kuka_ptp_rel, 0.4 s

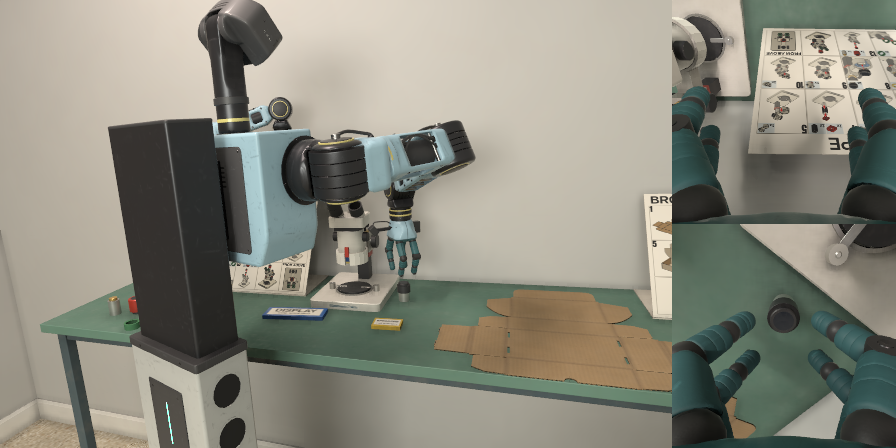R joints 95 18 -115 78 100 -69 3, 518 -68 875, 0 0 -100, 57 82 0, 43, tips 19 -30 131, 19 29 131, -19 29 131, -19 -29 131. L joints 104 61 -83 107 102 -106 -22, 438 265 1100, 0 0 -100, -33 94 0, 112, tips 18 66 131, 19 -66 131, -19 -66 132, -19 66 131. Torso joints 702. Base. Camera -534 -733 1262, 75 63 -20, 63 -77 -7

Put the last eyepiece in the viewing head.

R: PTP_REL {A1 -1.38, A2 -0.31, A3 -0.71, A4 -0.62, A5 -0.80, A6 1.33, A7 -0.01}
R: GRIP(43.2)
